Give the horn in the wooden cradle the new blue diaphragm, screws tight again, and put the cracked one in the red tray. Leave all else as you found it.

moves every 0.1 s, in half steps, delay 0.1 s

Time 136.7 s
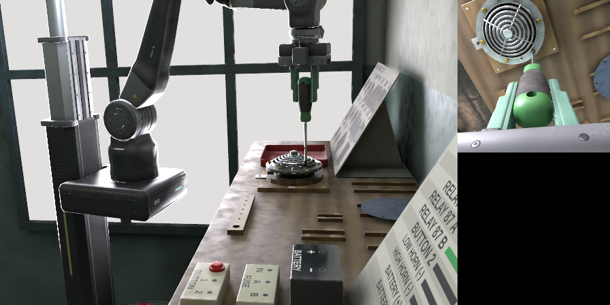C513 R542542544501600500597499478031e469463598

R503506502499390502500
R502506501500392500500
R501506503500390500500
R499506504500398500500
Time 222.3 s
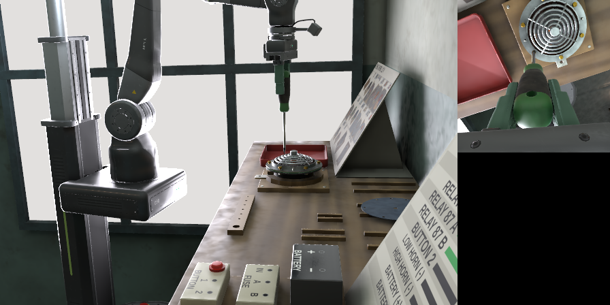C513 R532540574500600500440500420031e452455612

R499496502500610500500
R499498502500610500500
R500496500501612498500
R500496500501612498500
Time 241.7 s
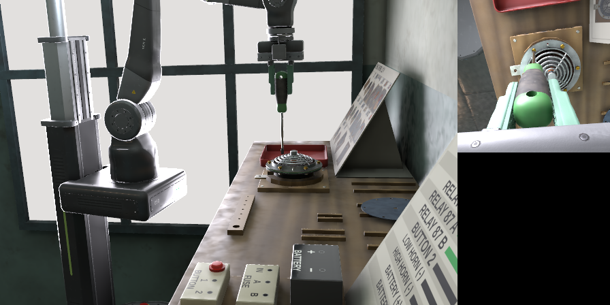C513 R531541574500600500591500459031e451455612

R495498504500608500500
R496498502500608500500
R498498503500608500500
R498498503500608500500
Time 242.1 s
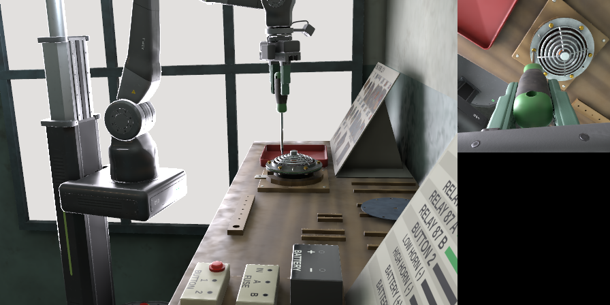C513 R531541574500600500532500405031e451454612

R498498503500608500500
R499500504500608500500
R499500504500606500500
R501498503501606498500
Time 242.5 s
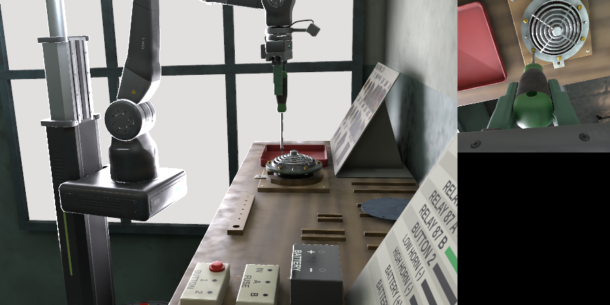C513 R531541575500600499452499412031e451454613

R501498503501608498500
R501498503500608500500
R503500502500608500500
R504500501500608500500
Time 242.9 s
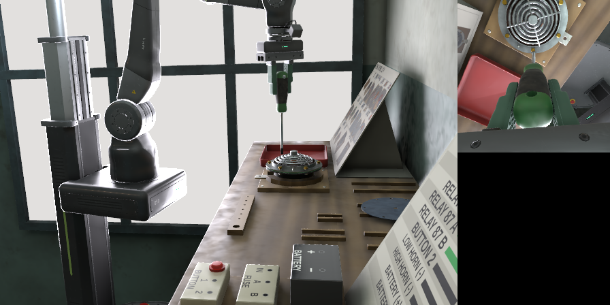C513 R531541575500600500403500476031e451454613

R503498499501608498500
R500498500501608498500
R500498500500606500500
R501500498500606500500
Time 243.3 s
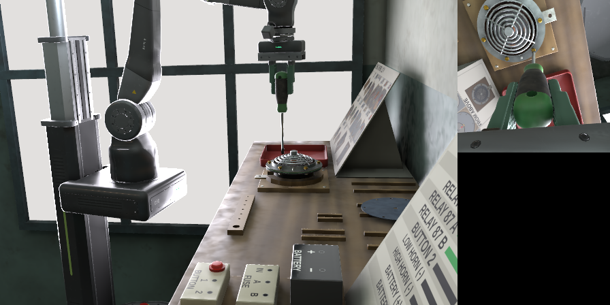C513 R532541575500600500417500556031e452455612

R499498497500608500500
R498498496500608500500
R499500497500600500500
R499508497500562500500
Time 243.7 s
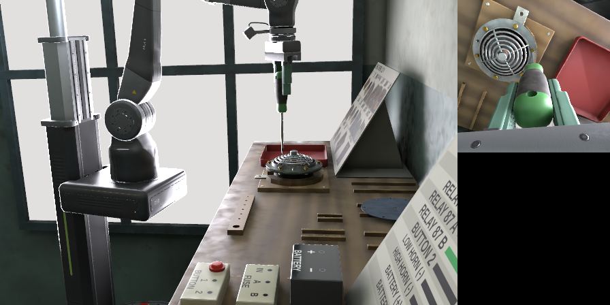C513 R532541574500600501484499599031e452455612

R498514499498514499500
R497510501498458499500
R498508503500412500500
R498508503499394502500
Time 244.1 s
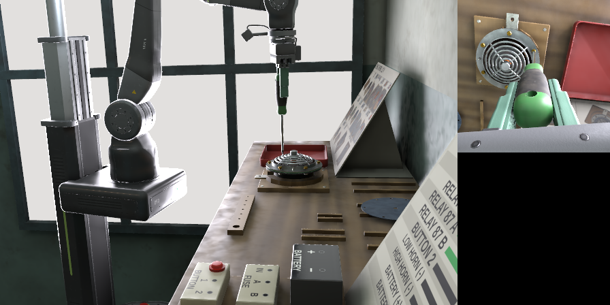C513 R532542574501600500479500598031e453455612

R498508503499390502500
R496508502500390500500
R496506502500390500500
R496506502499390502500
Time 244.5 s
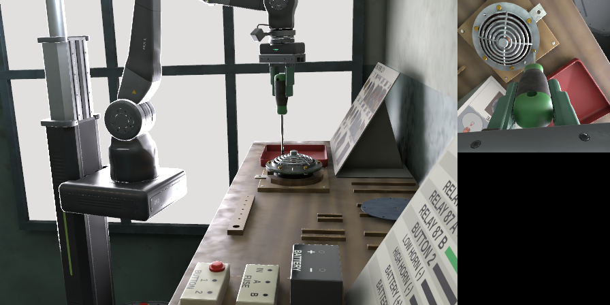C513 R532542575500600500414500551031e452455612

R496508502499398502500
R494508501500436500500
hold
hold
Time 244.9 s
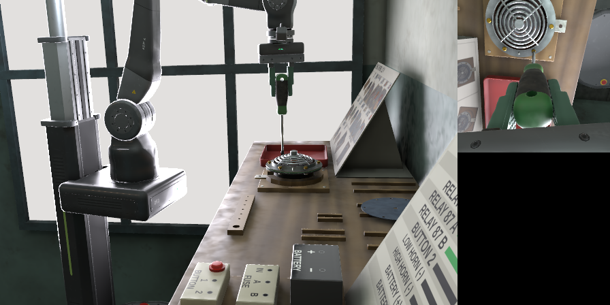C513 R532542575501600500400501494031e451455612

hold
R497508501501452503500
R496508499499406502500
R496508499500392500500
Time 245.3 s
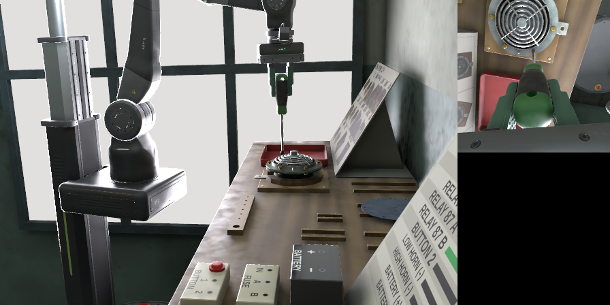C513 R531542575500600499405500470031e451454612

R497508498500390500500
R497508498499390502500
R497508498499390502500
R498508496499390502500
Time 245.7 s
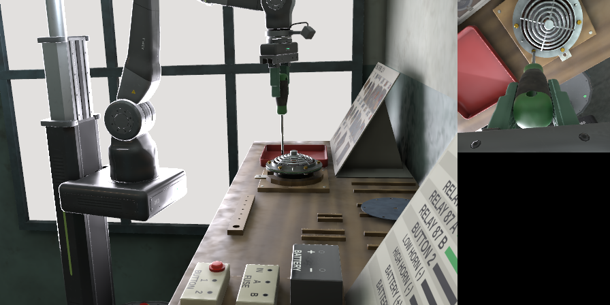C513 R531542575501600499457500410031e451454612

R498508496499390502500
R499508497499390502500
R499508497499390502500
R499508497499390502500
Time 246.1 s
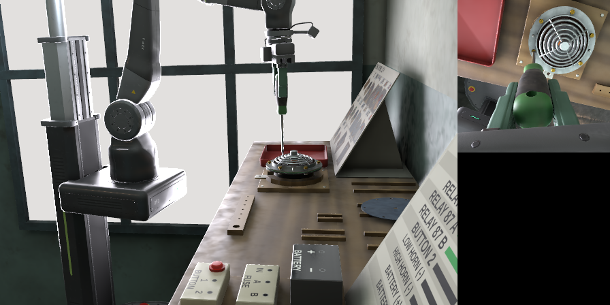C513 R531542574501600500538500407031e451455612

R499508497499390502500
R501508498499390502500
R501508498499390502500
R500508500499390502500
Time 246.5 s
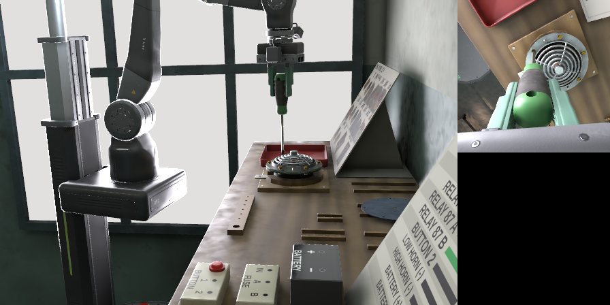C513 R531542573501600500594499465031e452455612

R502508501499390502500
R502508501499390502500
R502508501499390502500
R501508503500390500500
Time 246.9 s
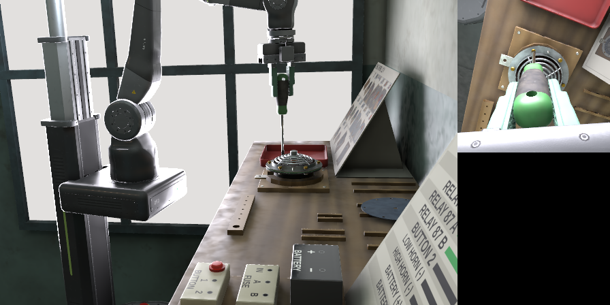C513 R532542573501600500589499546031e453455612

R501508503500398500500
R501508503499436502500
hold
hold
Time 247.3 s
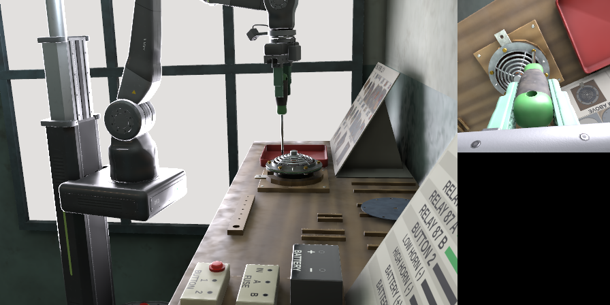C513 R532542574500600500549500587031e453455612

R498508499500498500500
hold
hold
R499500502
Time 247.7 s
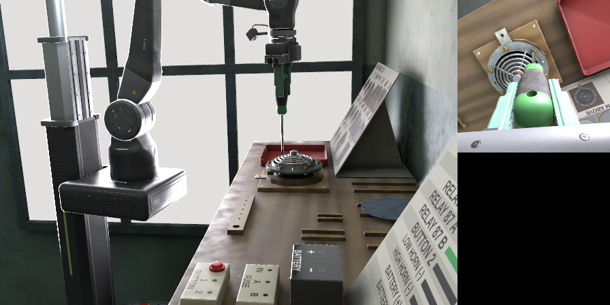C513 R532542574500600500549500587031e453455612

R499492502500504500500
R497486501500540500500
R494486501500578500500
R493488503500592500500
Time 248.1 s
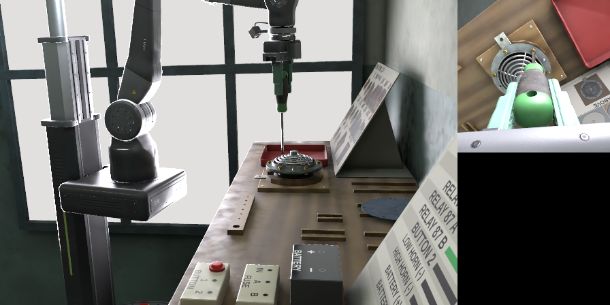C513 R532540574500600500573500568031e452455612

R495490504500594500500
R496490502500596500500
R498492503500590500500
R498494503500556500500
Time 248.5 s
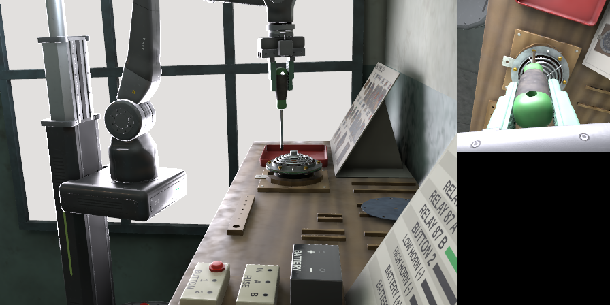C513 R531538574500600500600500504031e451454612

hold
hold
hold
R499512494500500500500
R498522492
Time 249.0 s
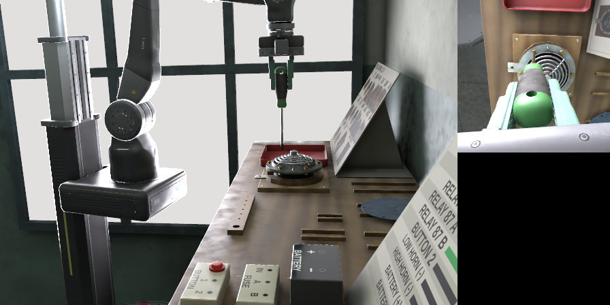C513 R531538574500600500600500496031e451454612

R499522494
R498516499500494500500
R500508500500460500500
R502508501500426500500
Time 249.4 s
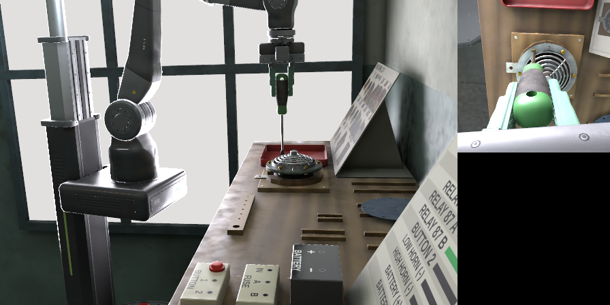C513 R531542573500600500600500502031e453455612

R502508501500410500500
R503508502500406500500
R502508504500406500500
R501506503500414500500
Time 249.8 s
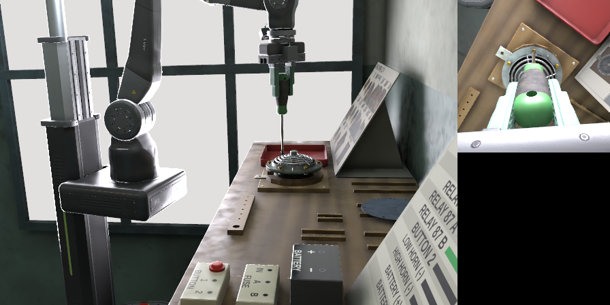C513 R532542573500600500577500564031e453455612

R501498503500446500500
R500490500
R500488500
R497492501
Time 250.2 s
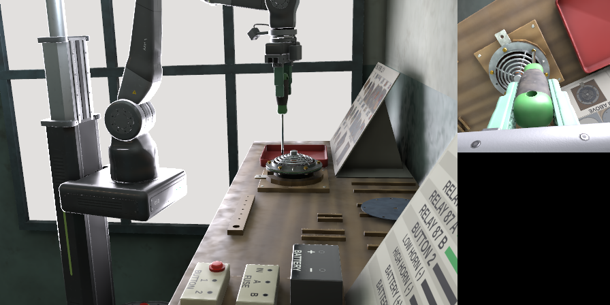C513 R533541573500600500553500585031e453455612

hold
hold
R497478501
R498460496501504498500
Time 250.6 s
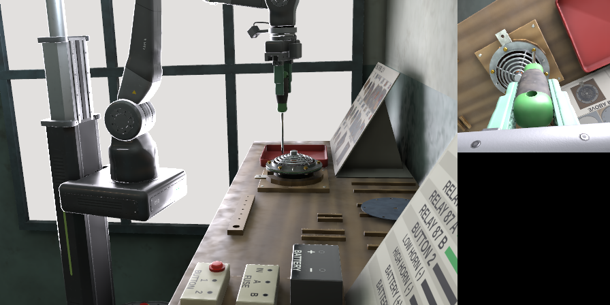C513 R532540573499600500553500585031e452455612

R497464473510532500500
R493480447519560501500
R491492425525574503500
R488496416527576504500
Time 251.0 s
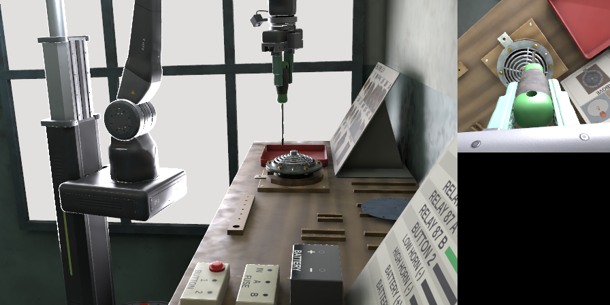C513 R532534565501599510576492564031e455456606

R486498408525576505500
R485500402524576507500
R482502400526576508500
R480504403528576509500
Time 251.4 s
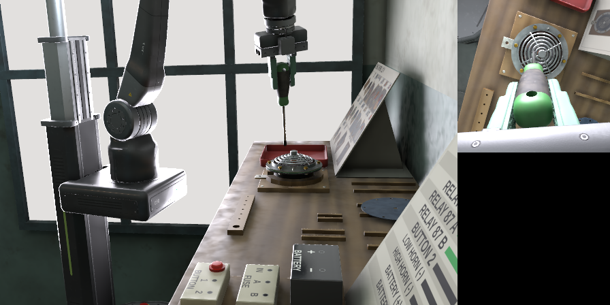C513 R529534544508596528599489509031e461461592

R478504405529574511500
R480502406531574512500
R478504409533574513500
R476510412534572514500
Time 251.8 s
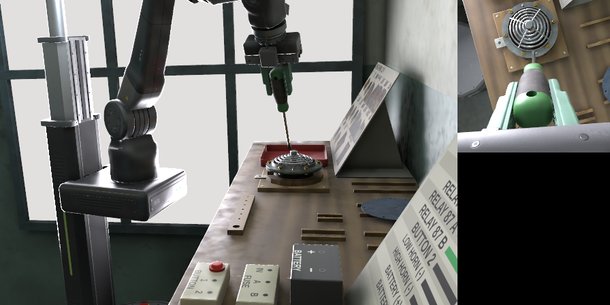C513 R525535523520588542587503451031e463469574

R474514421536572515500
R472516427537570516500
R468514434540570516500
R468516437540568516500
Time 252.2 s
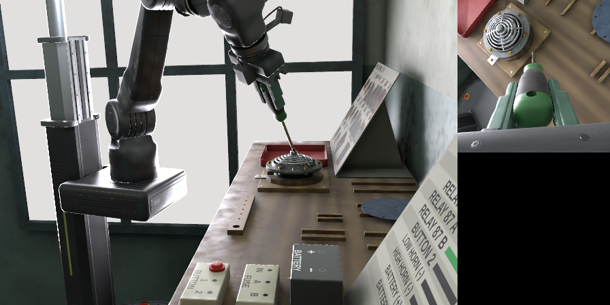C513 R519538505536578551548531418031e461477558

R469518442543566515500
R470522448546566515500
R468524448547566516500
R467526450549564514500
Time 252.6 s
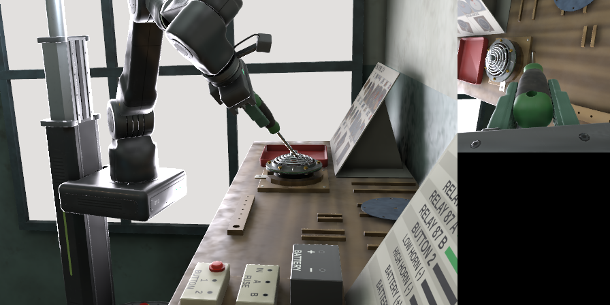C513 R512543491554566552499562422031e454483548

R469530450551562514500
R470534448554560510500
R473540447555558509500
R474542450558558508500
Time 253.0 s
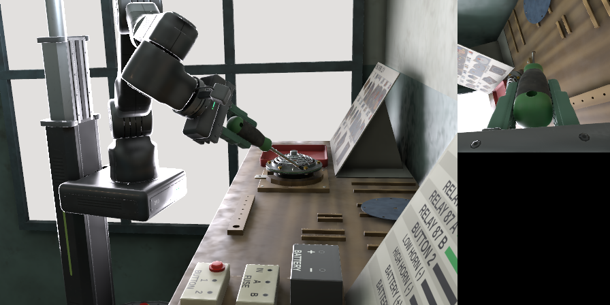C513 R506550479572552546463585462031e447490539

R475542451559556507500
R477544452561554503500
R480548455563552500500
R482548456564550498500
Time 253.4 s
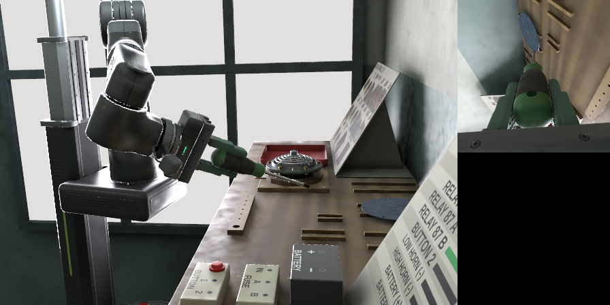C513 R501561467587537533455587522031e440498531

R484548460564548496500
R488552465566548492500
R491556474566546490500
R493556483565544487500
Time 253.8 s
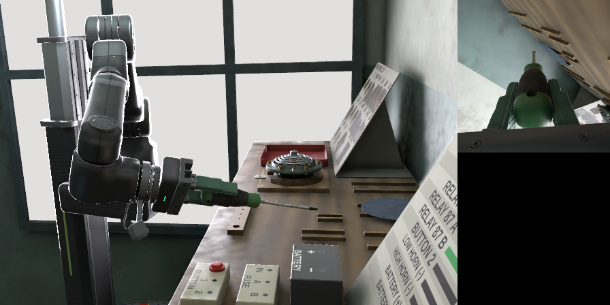C513 R498573458597521513477562575031e435505526

R496552495562538484500
R499546504553532483500
R500540507535520488500
R497534508517510493500
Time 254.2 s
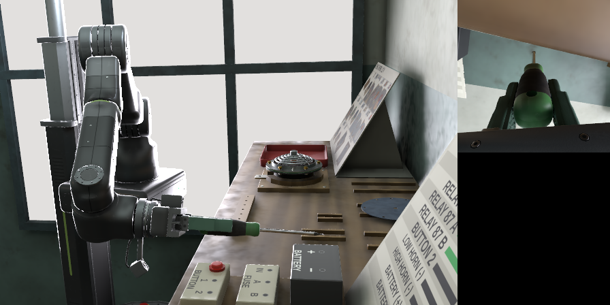C513 R498585457599508492505525597031e434509524

R498530506
R499528504500500500517
R501516503500500500500
hold
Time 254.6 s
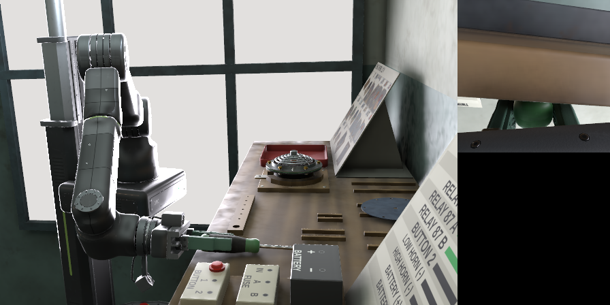C513 R497591457599506490509520598031e433513522

hold
hold
hold
hold
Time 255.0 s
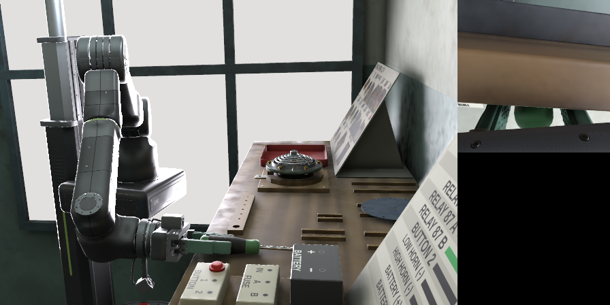C513 R497591457599506490509519598048e433513522

hold
R497488505
R493472507
R492460504
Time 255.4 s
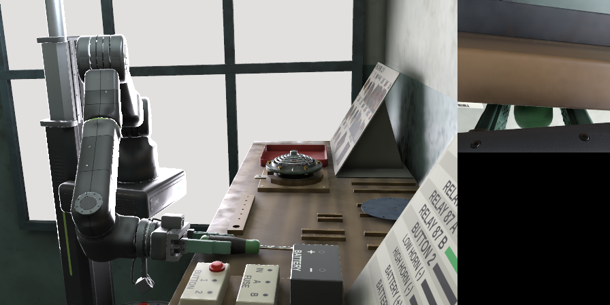C513 R497590458599507490509519598048e433510523

R497458505496496502471
R504460519478484514500
R513460538460470526500
R521460558450460531500
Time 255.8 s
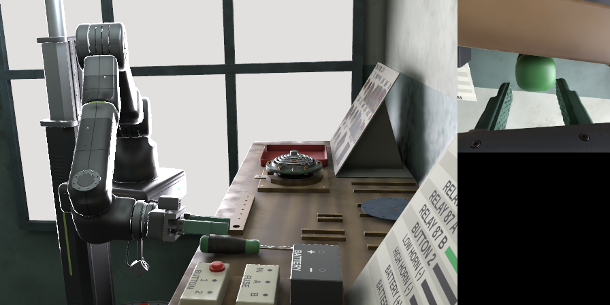C513 R497581460599513497499531595048e434502528

R526462571445452530500
R529468578443448526500
R529474581442446523500
R528476583443446519500
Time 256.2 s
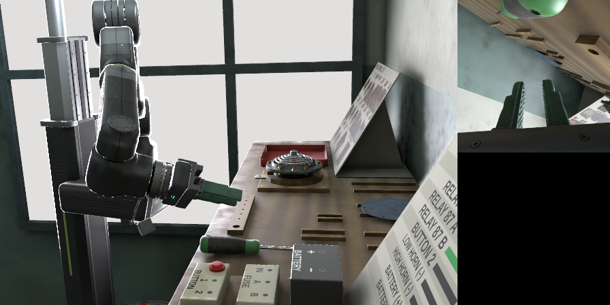C513 R503574476590537521459562567019e443490538

R526478579444444517500
R522482576446440514500
R521486571449438511500
R520494565450438509500
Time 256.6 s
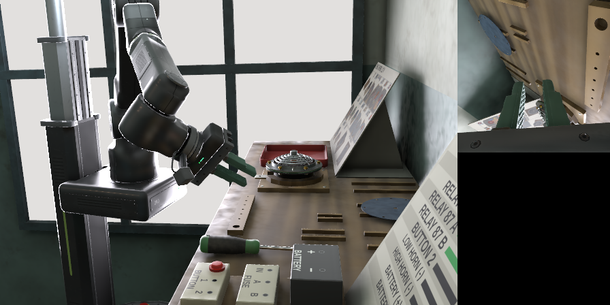C513 R508570493572560536433573512019e451481549

R518498561451436507500
R517500556454434507500
R516502555455434505500
R514504554457432502500
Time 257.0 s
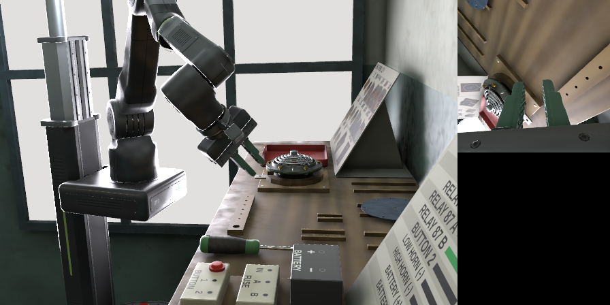C513 R512570505548577541439563453019e459475559

R511502554460430501500
R514504554462430503500
R516506557462430503500
R518504559463428501500
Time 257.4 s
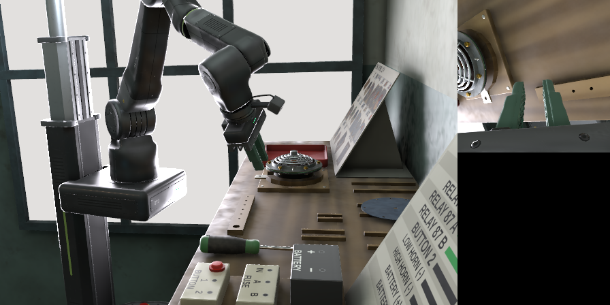C513 R516571517526590535476541412019e464471571

R518504559466428500500
R519506560467428502500
R523506562469426503500
R524506568471426504500
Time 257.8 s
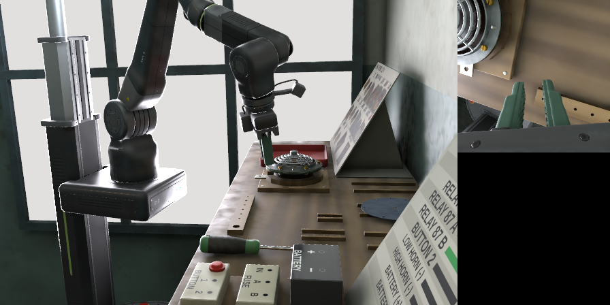C513 R520573530510597520529516406019e467466584

R526508571472428505500
R525508566476438503500
R522510556482452502500
R512514532489474502500
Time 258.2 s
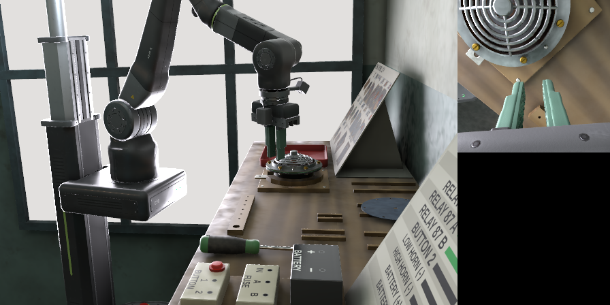C513 R526575545501600503572501430019e469463595

R502514511
R499508502
hold
hold
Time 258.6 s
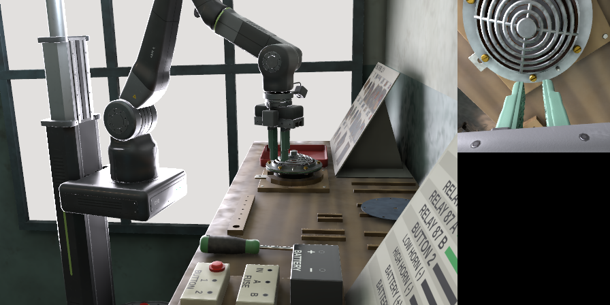C513 R527577547500600500577500436019e470464596

hold
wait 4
R497510501
R497520501
R499522502
